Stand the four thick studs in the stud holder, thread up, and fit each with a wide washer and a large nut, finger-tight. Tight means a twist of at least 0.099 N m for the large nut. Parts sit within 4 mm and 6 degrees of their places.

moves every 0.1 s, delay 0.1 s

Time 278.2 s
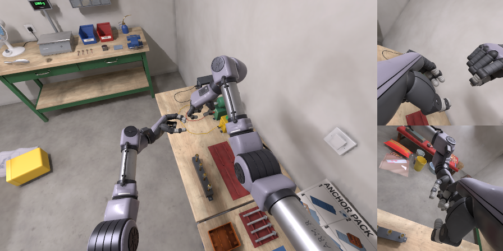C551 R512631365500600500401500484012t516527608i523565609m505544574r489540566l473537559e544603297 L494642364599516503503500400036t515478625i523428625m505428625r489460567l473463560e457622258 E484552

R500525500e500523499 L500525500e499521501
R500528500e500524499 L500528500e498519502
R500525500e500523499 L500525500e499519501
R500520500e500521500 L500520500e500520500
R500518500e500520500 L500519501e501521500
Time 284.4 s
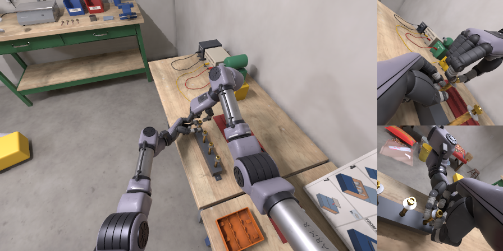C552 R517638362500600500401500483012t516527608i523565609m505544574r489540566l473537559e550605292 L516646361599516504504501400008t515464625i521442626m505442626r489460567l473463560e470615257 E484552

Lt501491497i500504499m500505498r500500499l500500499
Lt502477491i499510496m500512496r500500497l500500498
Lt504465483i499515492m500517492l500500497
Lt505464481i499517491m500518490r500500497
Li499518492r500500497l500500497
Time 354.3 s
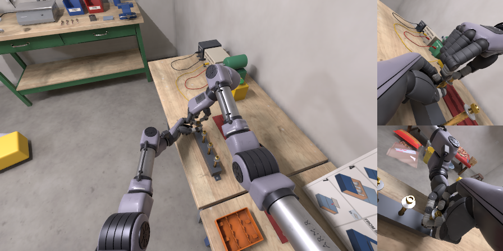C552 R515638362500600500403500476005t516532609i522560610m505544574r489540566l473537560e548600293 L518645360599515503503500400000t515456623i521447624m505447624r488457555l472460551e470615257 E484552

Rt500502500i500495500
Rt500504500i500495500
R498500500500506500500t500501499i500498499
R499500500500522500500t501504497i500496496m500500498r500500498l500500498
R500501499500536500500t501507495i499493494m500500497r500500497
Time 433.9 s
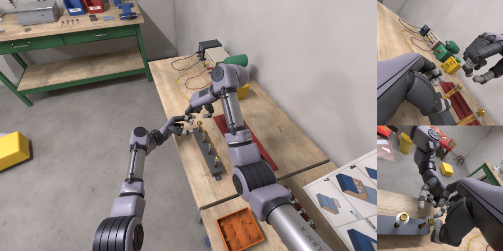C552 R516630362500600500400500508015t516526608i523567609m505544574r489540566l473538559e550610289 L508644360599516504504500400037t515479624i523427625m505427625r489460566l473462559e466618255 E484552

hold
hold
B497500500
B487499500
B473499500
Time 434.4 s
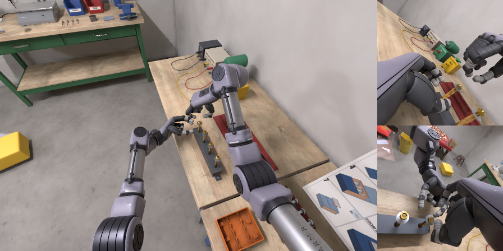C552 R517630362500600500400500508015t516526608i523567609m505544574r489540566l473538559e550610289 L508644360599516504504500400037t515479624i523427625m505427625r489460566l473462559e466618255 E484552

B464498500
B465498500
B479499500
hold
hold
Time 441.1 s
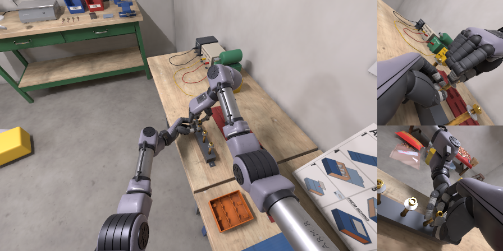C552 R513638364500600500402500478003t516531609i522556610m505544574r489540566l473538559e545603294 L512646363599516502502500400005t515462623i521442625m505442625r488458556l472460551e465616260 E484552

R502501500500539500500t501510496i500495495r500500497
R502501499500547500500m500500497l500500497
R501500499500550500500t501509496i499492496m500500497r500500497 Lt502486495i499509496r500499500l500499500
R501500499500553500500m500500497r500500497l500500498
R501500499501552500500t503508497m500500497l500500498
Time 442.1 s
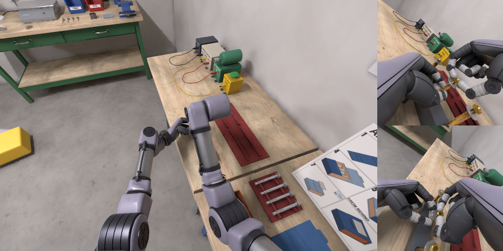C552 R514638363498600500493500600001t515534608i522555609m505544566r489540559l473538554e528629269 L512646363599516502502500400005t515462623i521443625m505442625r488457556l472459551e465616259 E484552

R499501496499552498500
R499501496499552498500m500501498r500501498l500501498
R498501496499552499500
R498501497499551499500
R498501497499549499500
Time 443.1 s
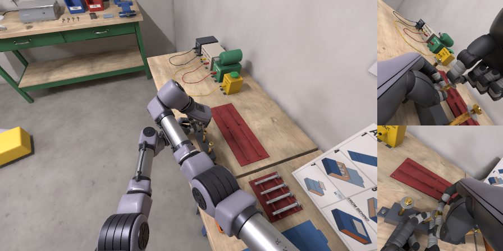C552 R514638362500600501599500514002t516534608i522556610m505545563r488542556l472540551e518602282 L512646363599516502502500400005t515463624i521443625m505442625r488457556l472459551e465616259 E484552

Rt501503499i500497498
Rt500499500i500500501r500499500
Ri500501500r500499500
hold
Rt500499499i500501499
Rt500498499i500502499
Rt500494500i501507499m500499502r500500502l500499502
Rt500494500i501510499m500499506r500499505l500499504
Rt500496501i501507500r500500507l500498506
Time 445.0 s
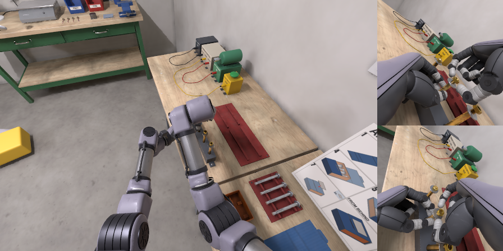C552 R514639362500600500515500599013t516527609i523566610m505544574r489540566l473538559e524627268 L512646363599516502502500400005t515462624i521443625m505442625r488457556l472459551e465616260 E484552

R500500502500447501500
R499499502500447501500
R499499502499448501500
R499500501499448501500
R499500501499447501500
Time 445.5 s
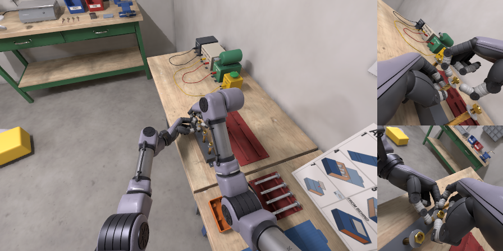C552 R514639363501600500426500567013t516527609i523566610m505544574r489540566l473538559e540626278 L512646363599516502502500400005t515462624i521443625m505442625r488457556l472459551e465616259 E484552

R499500501499449501500
R499499501499451501500
R499499499499463501500
R499498498499483500500
hold
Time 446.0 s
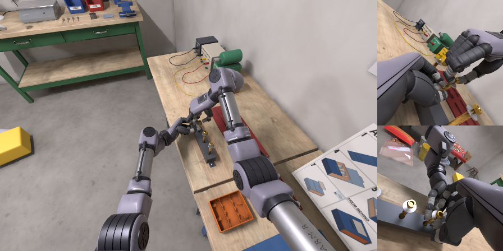C552 R513639364500600501401500484013t516527609i523566610m505544574r489540566l473538559e545606293 L512646363599516502502500400005t515462624i521443625m505442625r488457556l472459551e465616259 E484552

R500501499500500500500
hold
hold
Rt500503500i500496500
Rt500505500i500495500
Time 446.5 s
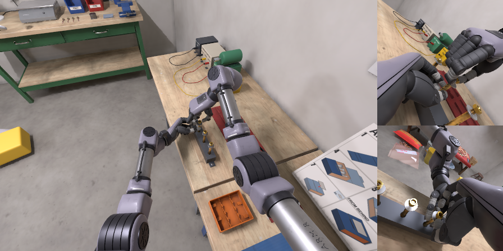C552 R513638363500600500402500480013t516527609i523566610m505544574r489540566l473538559e545604294 L512646363599516502502500400005t515462624i521443625m505442625r488457556l472459551e465616260 E484552

Ri500495500
Ri500495500
R500500500t500497500i500495500
Ri500495500
Ri500495500
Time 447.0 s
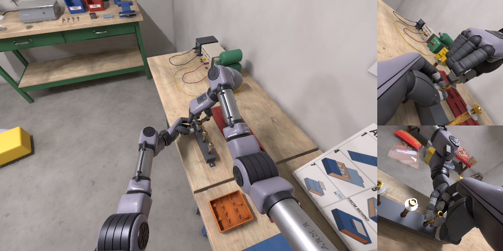C552 R513638363500600500402500480006t516530609i522558610m505544574r489540566l473538559e545604294 L512646363599516502502500400005t515462624i521443625m505442625r488457556l472459551e465616260 E484552

Ri500495500
Rt500502499i500499499
Rt500505499i500498498
Rt501508497i500496496m500500497r500500497l500500498
hold
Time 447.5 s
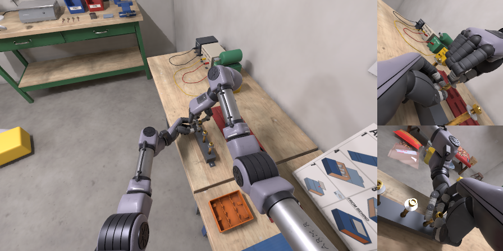C552 R513638363500600500402500480004t515530608i522554609m505544574r489540566l473538559e545604294 L512646363599516502502500400005t515462624i521442625m505442625r488457556l472459551e465616260 E484552

R501500501500511500500t501504499i500496498m500500497r500500497l500500497
R501500501500531500500t501504499i500495498m500500497r500500497
R502501499500546500500t501505499m500500497l500500498 L500501499
R502501499500552500500t501506498i500494497m500500497r500500497l500500498
R501501500500552500500t501507497i499493496m500500497r500500497l500500498
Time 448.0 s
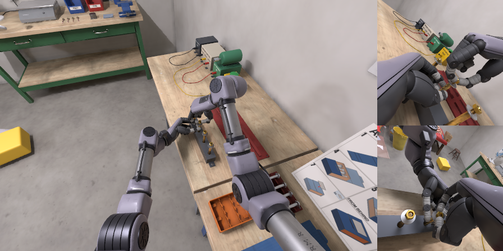C551 R512638366500600500404500530003t515531608i521554609m505544569r489540561l473538556e545617290 L511646365599516503503500400005t515462624i521442625m505442625r488457556l472459551e465616261 E484552

R501501500500552500500t501508497i499492496m500500497l500501498
R502500499500553500500t502508497m500500497r500501497l500501498
R502500499500552499500m500500497l500501498
R501501498500553499500m500501498l500501498
R501501498500553499500m500501498r500501499
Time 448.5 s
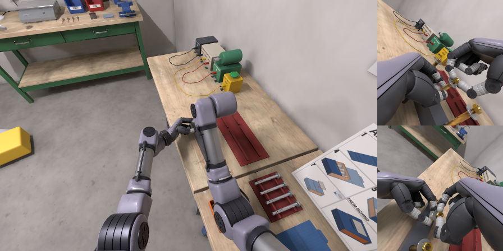C552 R514638364499600499473500596002t514532608i521554609m505544564r488541557l473539552e533629273 L512646363599516502502500400005t515462624i521442625m505442625r488457556l472459551e465616260 E484552

R501501498500553498500
R500500497500552498500
R499500497499552499500
R499501497499553499500
R499501497499552498500
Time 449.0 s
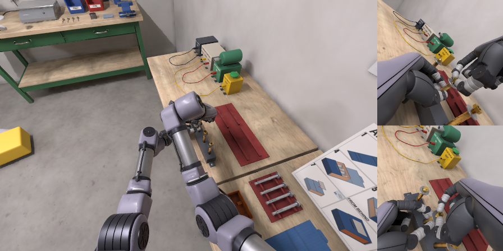C552 R515639363498600500566501575002t515532608i521554610m505545563r488542556l472539551e520622271 L512646363599516502502500400005t515462624i521443625m505442625r488457556l472459551e465616259 E484552

R498501498499550499500
R499501498499543499500
R500500498499525499500
R500500498
hold
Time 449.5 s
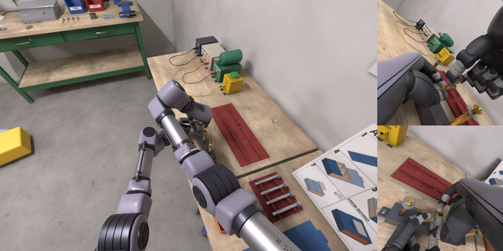C552 R514639362500600500599500515002t515532608i521554609m505545563r488542556l472539551e518602283 L512646363599516502502500400005t515462624i521443625m505442625r488457556l472459551e465616259 E484552

hold
Rt502505498i500495497
Rt500501499i500499499
Rt500499500i500501500
hold
Rt500499500
Rt500499500i500501500
Rt500496500i500503500
Rt500493501i501511500m500499504r500499504l500499503
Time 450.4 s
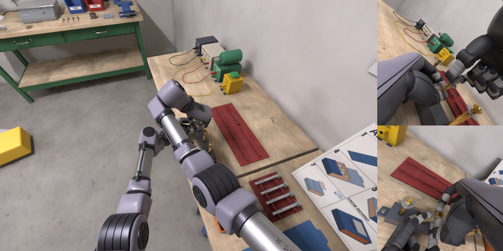C552 R514639362500600500599500515005t514530608i522556610m505545563r488542556l472539551e518601283 L512646363599516502502500400005t515462624i521443625m505442625r488457556l472459551e465616259 E484552

Rt501494500i501512499m500499506r500498506l500499505
Rt501498500i501508500r500498506l500498505
Rt501501500i500501500m500500506r500499506l500499505
Rt500502500m500500506
Rr500500503
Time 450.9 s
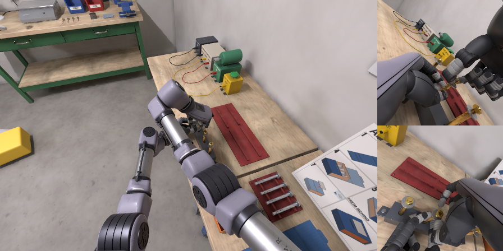C552 R514639362500600500599500515015t515525608i523568610m505544569r489540563l473538557e518601283 L512646363599516502502500400005t515462624i521443625m505442625r488457556l472459551e465616260 E484552

Rt500501500m500500503l500500501
R500500500500494500500
R500500500500476500500
R500501499500460500500
R501501498501454500500
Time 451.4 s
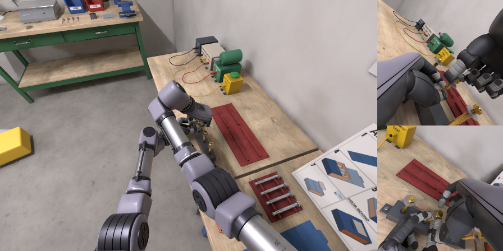C552 R514638363500600499595500530013t515527609i523566610m505544574r489540566l473537559e518607280 L512646363599516502502500400005t515462624i521443625m505442625r488457556l472459551e465616259 E484552

R501501500501452500500
R502501501500454500500
R502500501500453500500
R501500501501453500500
R500500501500453500500
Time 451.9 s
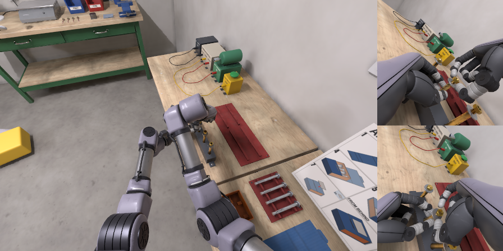C552 R515639363500600499537501593013t515527609i523566610m505544574r489540566l473537559e522625269 L512646363599516502502500400005t515462624i521443625m505442625r488457556l472459551e465616260 E484552

R500500502500452500500
R500500502500452500500
R500500501500453501500
R499500502499453501500
R499500502499452501500
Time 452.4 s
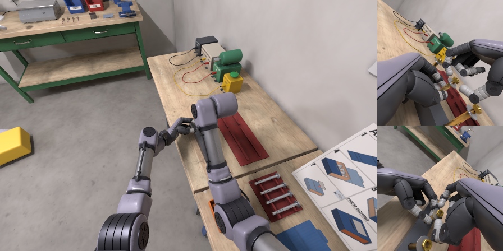C552 R514639363501600501451500587013t515527609i523566610m505544574r489540566l473537559e535629273 L512646363599516502502500400005t515462624i521443625m505442625r488457556l472459551e465616260 E484552

R499500501499453501500 Lt501485494i499508497m500506498
R499500501499453501500
R499499501499454500500
R499499500499455500500
R498498500499459501500
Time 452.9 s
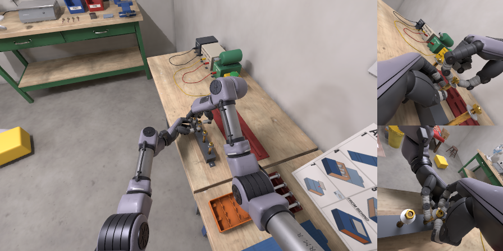C552 R514639364501600501401501516013t515527609i523566610m505544574r489540566l473537559e546616288 L512646363599516502502500400005t515462624i521442625m505442625r488457556l472459551e465616259 E484552

R499498499499475501500
R500499499
hold
hold
Rt500501500i500498500
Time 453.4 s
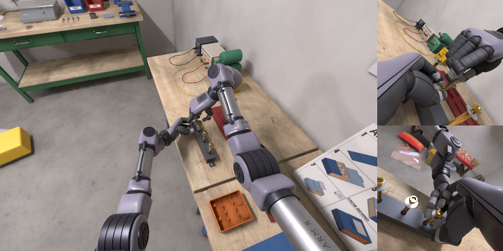C552 R513639364500600500403500477013t515527609i523566610m505544574r489540566l473537559e545602295 L512646363599516502502500400005t515462624i521442625m505442625r488457556l472459551e465616260 E484552

Rt500504500i499495500
hold
Rt500504500i499495500
Ri499495500
Rt500502500i499495500
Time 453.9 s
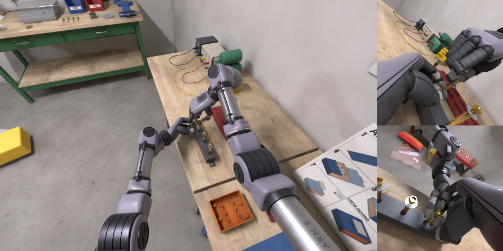C552 R513638364500600500403500477007t515530609i522561610m505544574r489540566l473537559e545602295 L512646363599516502502500400005t515462624i521442625m505442625r488457556l472459551e465616260 E484552

Rt500503500i499495500
Rt500503500i500501500
Rt500499499i500499499
Rt501502498i500496497m500500499r500500499
Rt501505497i499492496m500500497r500500497l500500498
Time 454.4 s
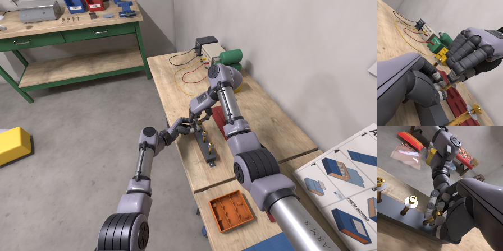C552 R513638364500600500403500477003t515533609i522558610m505544574r489540566l473537559e545602295 L512646363599516502502500400005t515462624i521442625m505442625r488457556l472459551e465616260 E484552

Rt501508497i499491496
R500500500500504500500m500500497r500500497l500500497
R501500500500521500500t501508497i499492496m500500497r500500497
R502500500500538500500t501506498i499494497m500500497l500500498
R502501498500548500500m500500497r500500497l500500498
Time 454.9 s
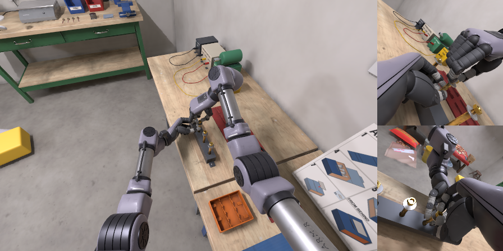C552 R513638364500600500400500490001t515533608i522555609m505544570r489540562l473538556e546607292 L512646363599516502502500400005t515461623i521442625m505442625r488457556l472459551e465616259 E484552

R501501498500551500500t502507497i499493496m500500497r500501497l500500498
R501501499500552500500t502508497i499492496m500500497l500501498 Lt503486495i499510497m500507497
R501501498500553500500t503508497m500500497r500501498l500501498
R501501498500554500500m500500497r500501498l500501498
R501501497500553499500m500501498l500501498
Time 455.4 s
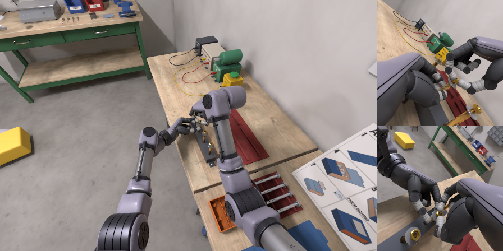C552 R514639364499600500435500576001t514534608i522555609m505544565r488541558l473538553e539628277 L512646363599516502502500400005t515462624i521442625m505442625r488457556l472459551e465616260 E484552

R500501497500553498500
R499502496500553498500m500501499r500501499l500501499
R499501496499552499500
R498501496499553499500
R498502496499552498500
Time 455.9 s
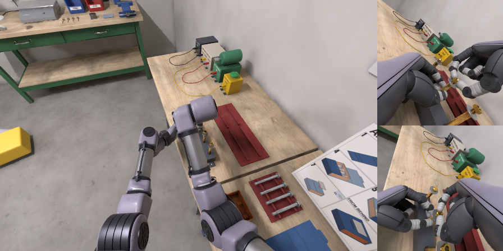C552 R515638363498600500530501595001t515535608i522556610m505545563r488542556l472540551e523626268 L512646363599516502502500400005t515462624i521443625m505442625r488457556l472459551e465616259 E484552

R497502496499553498500
R497501497499551499500
R497501498499548499500
R498501497499535499500
R499500497499516499500
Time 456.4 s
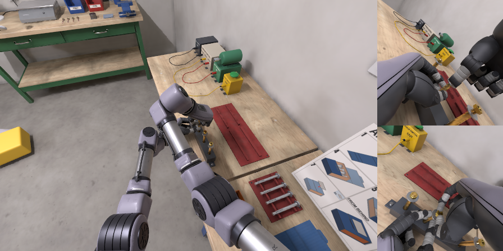C551 R513638365499600501596501529001t515535608i522556610m505545563r488543556l472540551e517607282 L511646365599516503503500400005t515462624i521443625m505442625r488457556l472459551e465616261 E484552

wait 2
Rt502506497
Rt501503499i500496498
Rt500499500i500499500
Ri500501500
Rt500499500
Rt500499500i500501500
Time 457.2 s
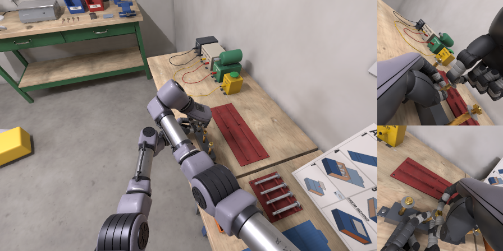C552 R514638362500600501599500514003t515533608i522558610m505545563r488543556l472540551e518602282 L512646363599516502502500400005t515462624i521443625m505442625r488457556l472459551e465616259 E484552

R499501499t500498500i500501500
Rt500495500i500505499m500500501r500500501l500500501
Rt500493501i501509499m500499505r500499505l500499504
Rt500495500i501509498m500500506r500497506l501498505
Ri500504500m500500506r500497507l501498506
Ri500499500m500500506r500499505
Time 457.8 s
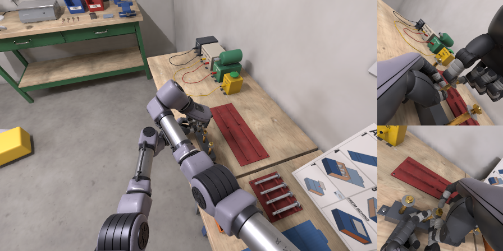C552 R514639362500600500599500515013t515527609i523567609m505544567r488541560l473539555e517602282 L512646363599516502502500400005t515462624i521443625m505442625r488457556l472459551e465616260 E484552

Rm500499505r500500504l500500503
R500500500500486500500m500499504
R501500501500466500500
R502502500500453500500
R503501500500449500500
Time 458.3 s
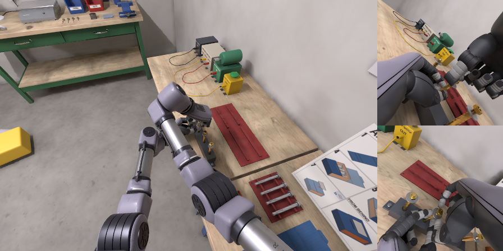C552 R513639362499600500593501538013t515526608i523566609m505543574r489540565l473538559e518610278 L512646363599516502502500400005t515462624i521443625m505442625r488457556l472459551e465616259 E484552

R503500501501449500500
R502500501501448500500
R501500501500448500500
R501500502500447500500
R500500502501447500500
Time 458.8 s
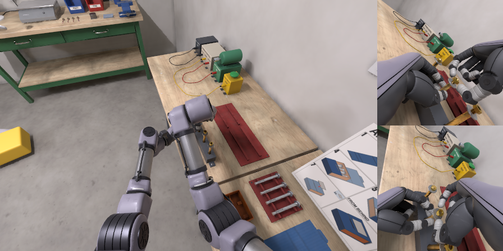C552 R514639362500600499520501598013t515526608i523566609m505543574r489540566l473538559e523627268 L512646363599516502502500400005t515462624i521443625m505442625r488457556l472459551e465616260 E484552

R500501501500448500500
R499501502499447501500
R499500502499447501500
R499500501499448501500
R499500501499448501500
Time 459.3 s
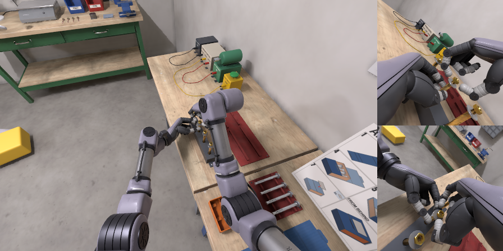C552 R514639364501600500428501570013t515526608i523566609m505543574r489540566l473538559e540627278 L512646363599516502502500400005t515462624i521443625m505442625r488457556l472459551e465616259 E484552

R499500501499449501500
R499499500499450501500
R499499500499460501500
R499499499499478501500
hold
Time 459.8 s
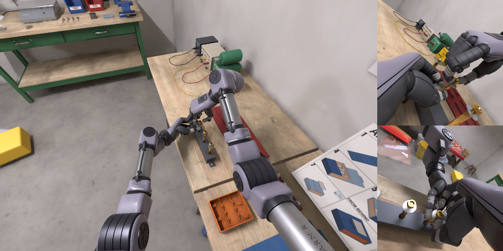C552 R513639364500600500401500486013t515526608i523566609m505543574r489540566l473538559e545606293 L512646363599516502502500400005t515462624i521443625m505442625r488457556l472459551e465616259 E484552

hold
R501500500500500500500
hold
R500500500
Rt501502500i500498500
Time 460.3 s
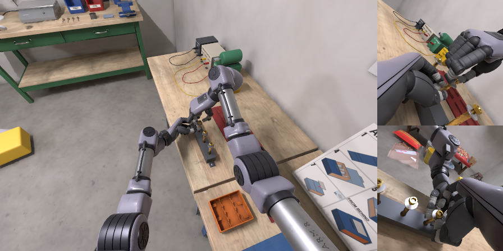C552 R513639364500600500402500480013t515526608i523566609m505543574r489540566l473538559e545604294 L512646363599516502502500400005t515462624i521443625m505442625r488457556l472459551e465616260 E484552

Rt501504500i500495500
hold
Rt500503500i500495500
Rt500502500i500495500
Rt500502500i500495500
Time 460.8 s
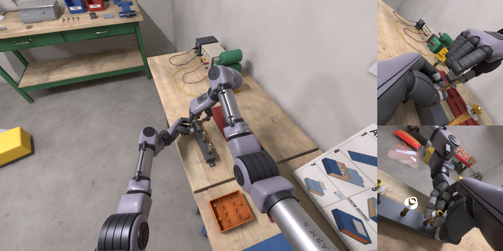C552 R513639364500600500402500481007t516530608i522560609m505543574r489540566l473538559e545604294 L512646363599516502502500400005t515462624i521443625m505442625r488457556l472459551e465616260 E484552

Rt500503500i500495500
Rt500504500i500495500
R500500500500508500500t500501499i500499499
R501501500500526499500t501504498i500496497m500500498r500500498l500500498
R503502499500542499500t501507496i499493495m500500497r500500497
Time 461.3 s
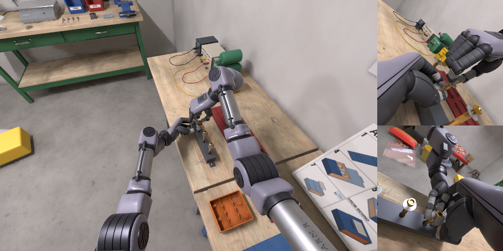C552 R513639364500600500400500490003t515532609i522556610m505543574r489540566l473538559e545606293 L512646363599516502502500400005t515462624i521443625m505442625r488457556l472459551e465616259 E484552

R503501499500549500500m500500497l500500497
R502500499500551501500t501509497i499492496m500500497r500500497
R502500499500553500500m500500497r500500497l500500498
R502500499500553500500m500500497l500500498
R501500499500552499500m500500497r500500497l500500498
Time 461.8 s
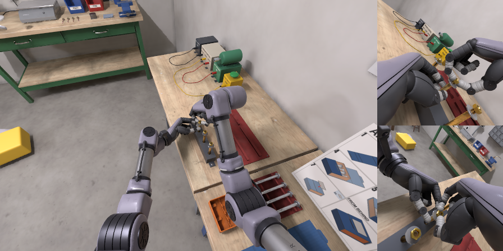C552 R514639364499600499434500575001t514534608i522555609m505544569r489540561l473538556e541626278 L512646363599516502502500400005t515462624i521442625m505442625r488457556l472459551e465616260 E484552

R501501498500552499500t503507497m500500497l500501498
R500501498500553498500
R500501498500553498500m500500497r500501498l500501498
R500500497500552498500
R500500497500553498500
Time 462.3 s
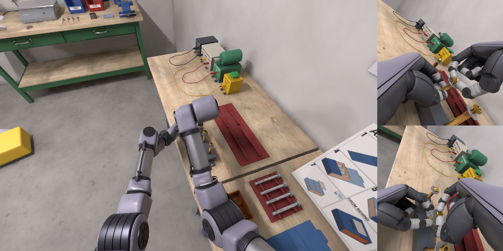C552 R515639363499600500527501596001t515534608i522556609m505544565r488541558l473539553e525627269 L512646363599516502502500400005t515462624i521442625m505442625r488457556l472459551e465616260 E484552

R499500497500552499500m500501498r500501499l500501499
R498500497499552499500
R498500498499551499500
R499500498499546499500r500501499l500501499
R500500498499530499500
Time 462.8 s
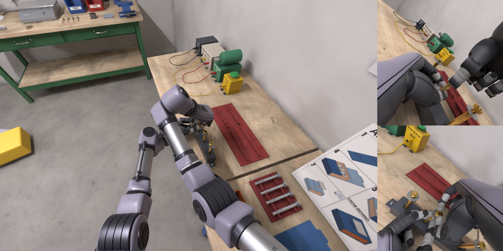C552 R514639362499600501595501532001t515534608i522556609m505545563r488542556l472540551e518611277 L512646363599516502502500400005t515462624i521443625m505442625r488457556l472459551e465616259 E484552

hold
hold
hold
Rt502506498i500494497 Lt502486495i499510496
Rt501502499i500498499
Rt500499500i500501500
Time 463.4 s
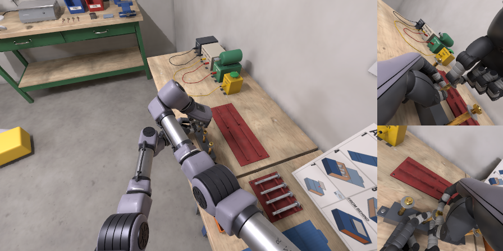C552 R514639362500600500599500515002t515533608i522556609m505545563r488543556l472540551e518602283 L512646363599516502502500400005t515462624i521443625m505442625r488457556l472459551e465616259 E484552

hold
Rt500499500
Rt500499500i500501500
Rt500497500i500503500
Rt500493500i501509500m500499503r500499503l500499502
Rt500494500i501510500m500499507r500498506l501498505
Rt500497500i500506500m500498507r500498508l501497506
R500500500500497500500i500501500m500500506l500498506
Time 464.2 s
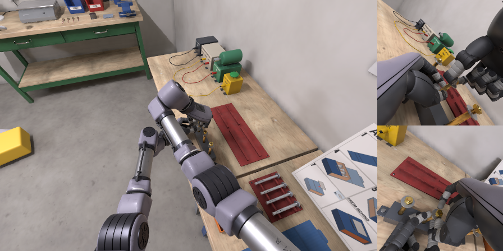C552 R514639362500600500599500515013t515527608i523565610m505544566r488541558l472539553e518602283 L512646363599516502502500400005t515462624i521443625m505442625r488457556l472459551e465616260 E484552

R500500500500480500500m500500505r500499504
R500500500500463500500r500500503
R501500499500455500500m500500503r500500502l500500501
R501500501500453500500l500500501
R501500501501452500500
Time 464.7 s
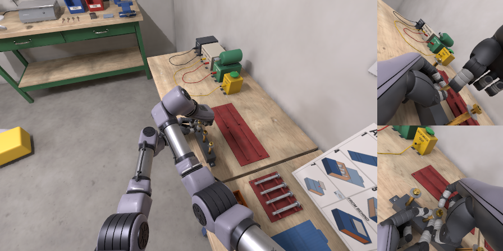C552 R514639362499600499582501558013t515526608i523566610m505543573r489540566l473537559e518616274 L512646363599516502502500400005t515462624i521443625m505442625r488457556l472459551e465616260 E484552

R501500501501453500500
R502501501500453500500
R501501501500454500500
R501500502500453500500
R500500502500452500500
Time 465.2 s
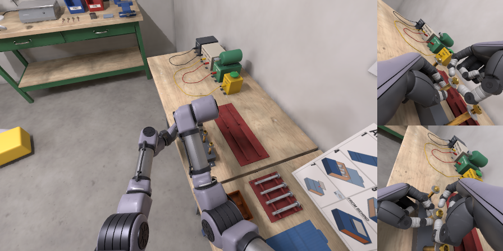C552 R515639363500600500506500600013t515526608i523566610m505543574r489540566l473537559e525628268 L512646363599516502502500400005t515462624i521443625m505442625r488457556l472459551e465616260 E484552

R499500502500452501500
R499500501499453501500
R499500501499454501500
R499500501499453501500
R499500501499453501500
